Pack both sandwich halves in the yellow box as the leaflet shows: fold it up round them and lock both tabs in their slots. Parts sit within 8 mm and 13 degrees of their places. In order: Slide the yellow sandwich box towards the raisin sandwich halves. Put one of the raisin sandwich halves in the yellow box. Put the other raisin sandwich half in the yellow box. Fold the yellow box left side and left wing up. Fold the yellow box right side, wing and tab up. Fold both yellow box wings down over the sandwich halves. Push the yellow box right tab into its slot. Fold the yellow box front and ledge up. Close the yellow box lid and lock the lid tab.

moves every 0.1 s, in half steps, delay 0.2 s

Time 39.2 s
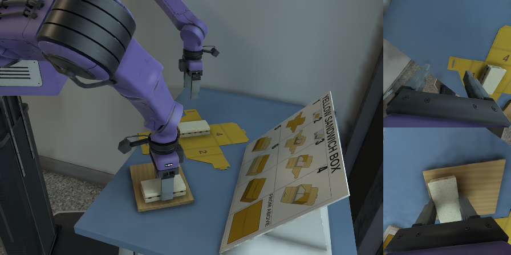C532 R489645403501600501467500594052e470530346 L504632520500600501528501404083e450538570

R535470587500502500500e546488570
R545482615e561496598
R552492633500504500500e566508614
R553496640e562514623
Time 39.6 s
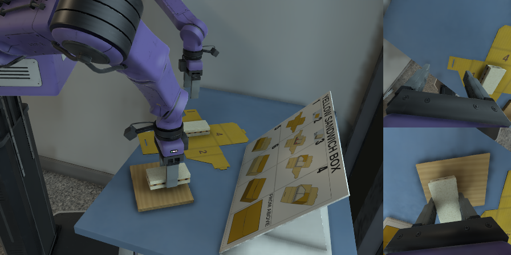C532 R491639409502600500467500594052e472527351 L504631520500600501528501404083e450538570

R553498645500504500500e554520621
R553498645503504499500
R553498645503504499500
R553500640e527532616
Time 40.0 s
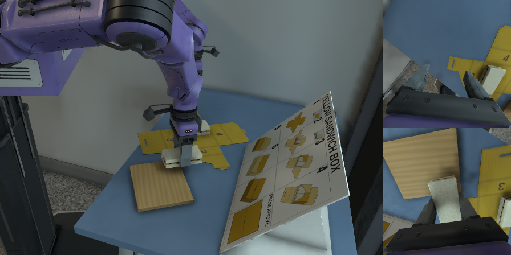C532 R500639432501600499469501595052e482528368 L504632520500600501528501404083e450538571

R549506630e520540608
R544514614501502498500e513548594
R533520586e508546573
R523522561e504534555
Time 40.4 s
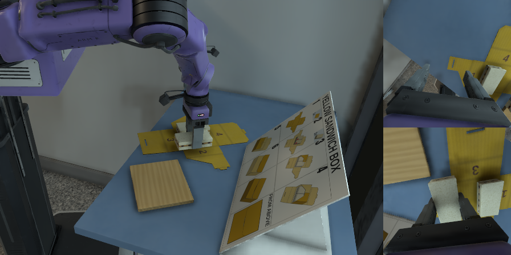C532 R507639450501600500471501596052e487533386 L504632520500600501528501404083e450538570

hold
R508510515
hold
R502502501
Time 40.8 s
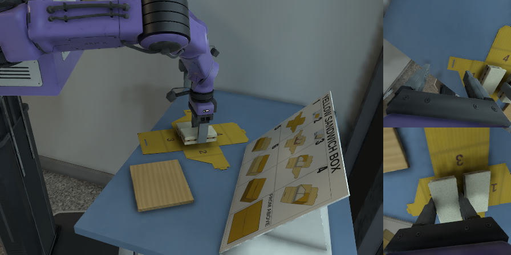C532 R512642462501600500471500596052e488539396 L504632520500600501528501404083e450538570

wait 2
R500506500
R500512500
R502522501
R502526501
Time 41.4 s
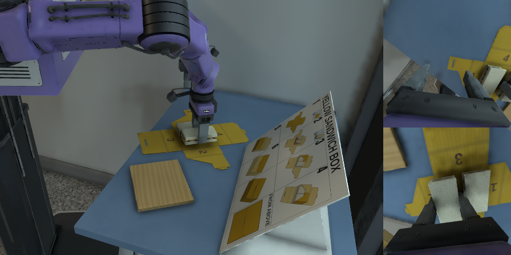C532 R512642462502600500471500596052e488539397 L504632520500600501528501404083e450538570

R502526501
R502520501
R500512500
hold
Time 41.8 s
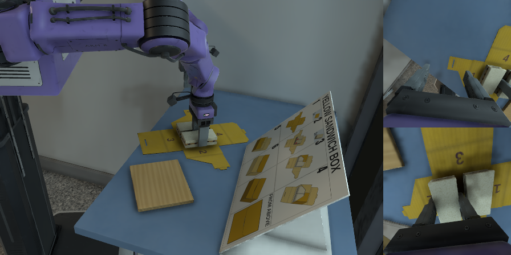C532 R512646463502600500471500596052e488542399 L504632520500600501528501404083e450538570

hold
R501500498500500500514
R501500498500500500504
hold
